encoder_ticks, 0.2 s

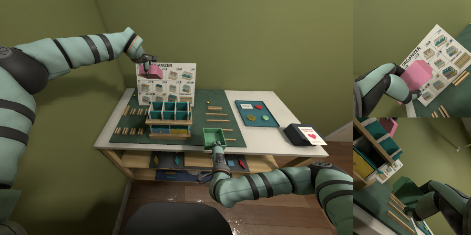R joints 45 48 -94 128 90 131 -121, 404 -165 899, 70 -10 -70, 70 -11 71, 9, tips 13 29 103, 17 50 104, 3 51 104. L joints 104 48 -92 67 -119 64 -148, 687 168 1123, 9 1 -100, -100 0 -9, 10, tips 13 -27 104, 18 -49 104, 4 -50 103. Torso joints 286. Base. Camera 120 3 1414, 68 3 -74, 4 -100 0
2565,2596,982,3500,3077,3542,670,9,13,29,103,17,50,104,3,51,104,3233,2589,1004,2808,700,2773,365,10,13,-27,104,18,-49,104,4,-50,103,286,0,0,2048

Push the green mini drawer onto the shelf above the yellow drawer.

2550,2499,1018,3462,3027,3598,569,0,14,38,100,18,47,103,3,50,103,3233,2590,1004,2808,699,2773,366,0,14,-37,101,17,-46,104,4,-49,103,286,0,0,2048
